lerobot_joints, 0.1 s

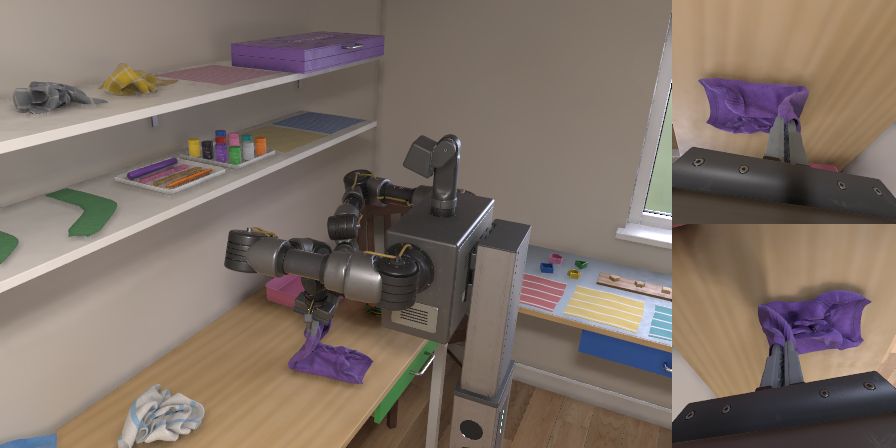R joints 88 18 -105 126 -71 -23 102, 402 -79 154, 17 18 -97, -98 -6 -18, 4. L joints 93 10 -110 126 -67 -23 115, 394 53 157, 19 -17 -97, 98 6 18, 3. Torso joints 775. Base. Camera -369 1421 1152, 41 -83 -38, -89 -45 2
{"right_j1.pos": 87.9, "right_j2.pos": 17.7, "right_j3.pos": -104.7, "right_j4.pos": 126.4, "right_j5.pos": -70.9, "right_j6.pos": -22.6, "right_j7.pos": 101.6, "right_grip.pos": 4, "left_j1.pos": 92.7, "left_j2.pos": 10.2, "left_j3.pos": -110.3, "left_j4.pos": 126.1, "left_j5.pos": -67.3, "left_j6.pos": -22.7, "left_j7.pos": 115.0, "left_grip.pos": 3, "t1.pos": 775.3, "forward.pos": 0.0, "left.pos": 0.0, "turn_left.pos": 0.0}

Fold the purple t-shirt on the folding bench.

{"right_j1.pos": 88.1, "right_j2.pos": 17.6, "right_j3.pos": -104.7, "right_j4.pos": 127.0, "right_j5.pos": -71.1, "right_j6.pos": -22.8, "right_j7.pos": 102.2, "right_grip.pos": 3, "left_j1.pos": 92.8, "left_j2.pos": 9.9, "left_j3.pos": -110.3, "left_j4.pos": 126.6, "left_j5.pos": -67.5, "left_j6.pos": -22.9, "left_j7.pos": 115.7, "left_grip.pos": 2, "t1.pos": 775.2, "forward.pos": 0.5, "left.pos": 0.0, "turn_left.pos": 0.1}
